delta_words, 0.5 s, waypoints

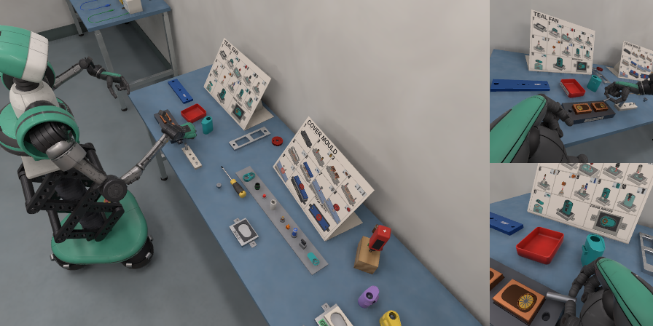R -284 1200 1162, -28 88 37, 79 -1 62, 0, tips 18 36 106, 19 56 108, 7 44 68, -10 41 60, -22 40 55. L -599 1089 1328, 37 58 -73, -89 0 -45, 30, tips 15 -16 125, 15 -78 125, 6 -44 75, -10 -40 66, -22 -39 60. Base. Camera 1237, 1 77 63, 100 -1 0

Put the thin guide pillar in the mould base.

R right 1 down 9 away 1 tipaway 2 cw 1 tipleft 3t501502499i500498499m500500500r500500500l500500500 L right 0 open 1t500500500i500500500m500500500r500500500l500500500
